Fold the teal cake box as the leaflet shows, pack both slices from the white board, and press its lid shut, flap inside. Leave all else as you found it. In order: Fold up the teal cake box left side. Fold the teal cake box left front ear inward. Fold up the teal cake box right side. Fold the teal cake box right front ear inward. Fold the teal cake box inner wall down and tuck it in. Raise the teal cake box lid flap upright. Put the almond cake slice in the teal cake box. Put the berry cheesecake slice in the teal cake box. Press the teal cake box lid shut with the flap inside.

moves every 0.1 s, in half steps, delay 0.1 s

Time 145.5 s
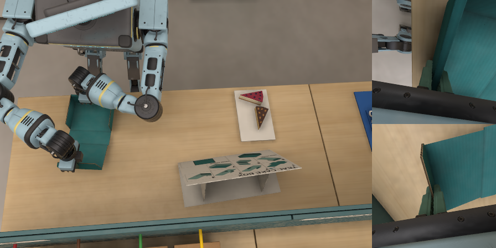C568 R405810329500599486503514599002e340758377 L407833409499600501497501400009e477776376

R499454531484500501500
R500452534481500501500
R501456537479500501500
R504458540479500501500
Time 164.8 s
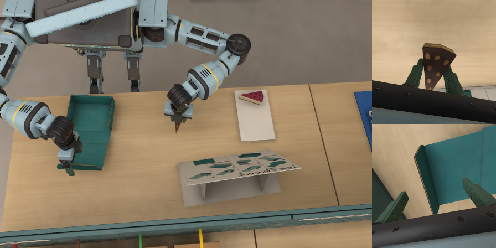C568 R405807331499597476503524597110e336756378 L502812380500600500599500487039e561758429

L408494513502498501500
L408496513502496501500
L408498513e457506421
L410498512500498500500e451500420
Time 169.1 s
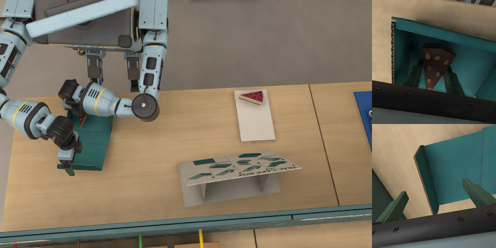C568 R405807331499597476503524597110e336756378 L400833393500600500600500496039e475774375

L500504500501498498500
L500506500
L500506500
L500504500
L500504500
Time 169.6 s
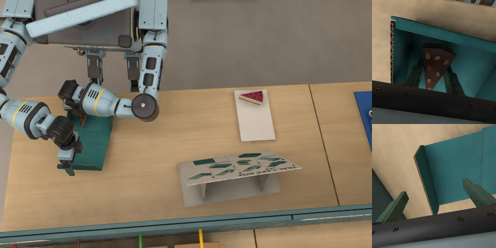C568 R405807331499597476503524597110e336756378 L400834393500600501600500497039e474775376

L500504500
hold
L500502500
hold
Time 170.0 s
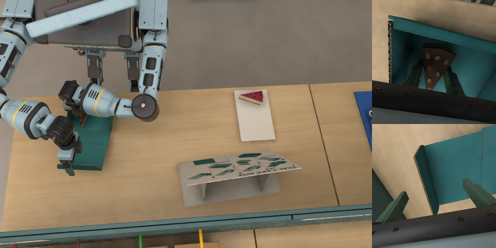C568 R405807331499597476503524597110e336756378 L400835393500600501600500497039e474775376

L500502500
hold
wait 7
L500500500500500500517
hold
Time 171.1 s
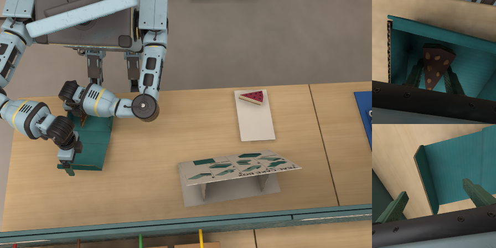C568 R405807331499597476503524597110e336756378 L400835393500600501600500497039e475775376

hold
hold
hold
hold
L501480498
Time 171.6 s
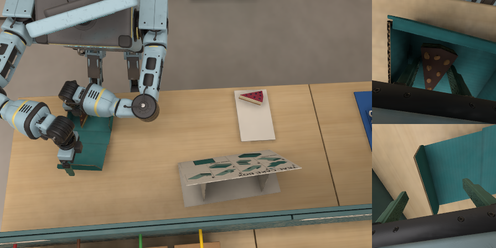C568 R405806331499597476503524597110e336756378 L400835393500600501600500497056e475775376

L501458498
L499434497
L500420500
L512420499497496501500
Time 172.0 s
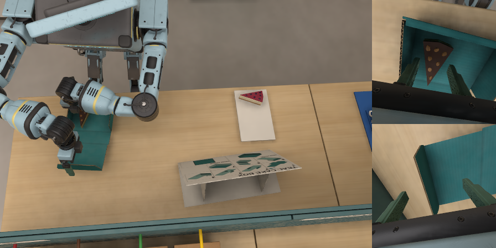C568 R405807331499597476503524597110e336756378 L400822393500600500600500497056e475769374

L529434497497488501500
L558458492500484500500e559474495
L585478488501484498500e584484499
L597488487500484500500e598492506
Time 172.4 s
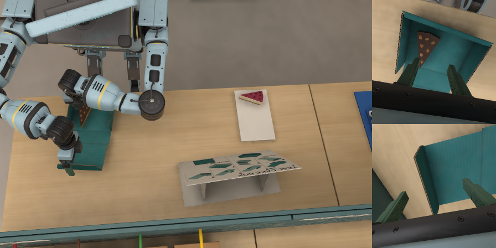C568 R405806331499597476503524597110e336756378 L412812391500600499600500508056e486763373

L596492489500486500500
L595492491501486498500
L595492491501488498516
L593494490500488500500
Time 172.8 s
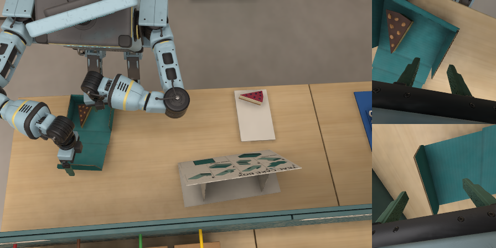C568 R405807331499597476503524597110e336756378 L432810389500600499598500518062e508763377

L591498489500486500500
L591500491501484498500
L592498492501484498500e591490554
L596500494500480500500e592488566
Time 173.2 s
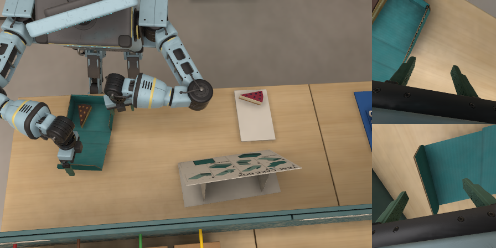C568 R405807331499597476503524597110e336756378 L453809387500600499596500529072e529762388

L597502496500478500500
L596498498500476500500
L595494495501476498500
L592496496501476498500
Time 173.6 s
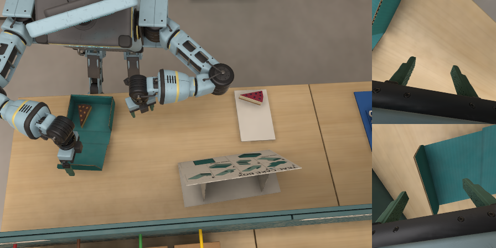C568 R406806331499597476503524597110e336756378 L474809386500600499589501545072e548761405

L590500497500476500500
L592504501500476500500
L592506501501478498500
L593502499501478498500
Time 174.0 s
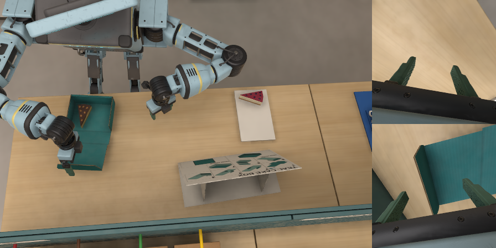C568 R406806331499597476503524597110e336756378 L494809386500600500580500560072e560759426

L593500499500476500500
L591498502500474500500
L589498506500476500500
L592500510500478500500
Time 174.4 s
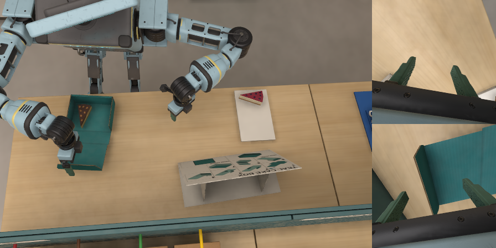C568 R405806331499597476503524597110e336756378 L514809386499600500567501574072e565756444

L595502516498480499500
L593502521499482497500e505490577
L590500527501482498500
L590500527500482500500
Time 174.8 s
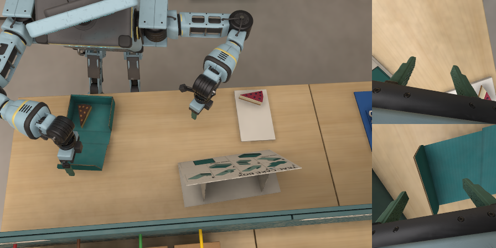C568 R405807331499597476503524597110e336756378 L534809391500600499556501583072e566753461

L591502529500484500500
L589502533500484500500
L590502535500484500500e489496551
L589502537501484498500e489498546
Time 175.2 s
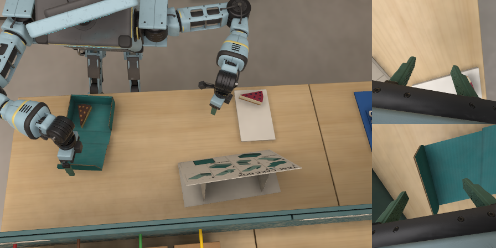C568 R405807331499597476503524597110e336756378 L554810398499600499545501589072e564751474

L588500539501484498500e489498542
L588500539500484500500
L585502535500484500500
L581504535501482498500
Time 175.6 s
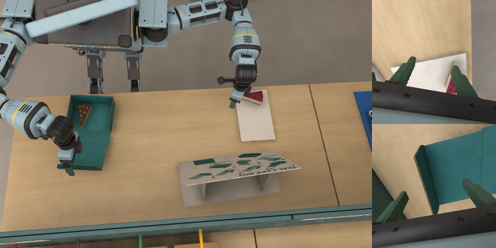C568 R405806331499597476503524597110e336756378 L573810406499600499534501594072e562750482

L580504537501480498500
L582504538500478500500e495504513
L577508538500474500500
L557520530501474498500
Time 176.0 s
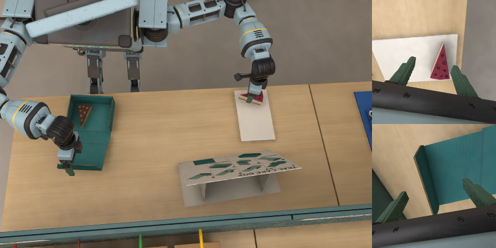C568 R405807331499597476503524597110e336756378 L590811414499600500518501598072e561750485

L532534517499478497500
L515544506498488499500
L506544501500496500500
L502528501
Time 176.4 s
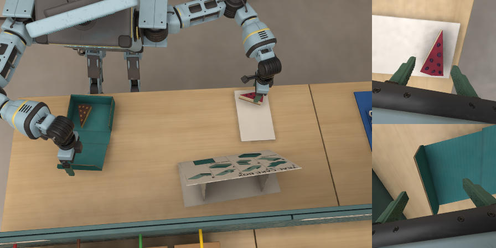C568 R405806331499597476503524597110e336756378 L595820416499600499507501600072e561750484

hold
hold
L498500499
L498502499500500500497
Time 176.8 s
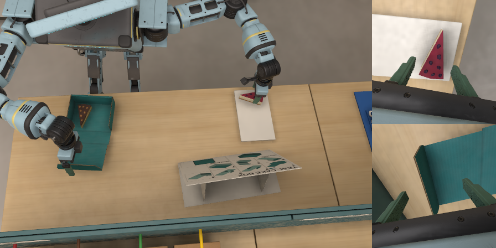C568 R405806331499597476503524597110e336756378 L595821416500600499507501600072e561750484

L498508499
L498516499500498500497
L498524499
L498530499500498500497
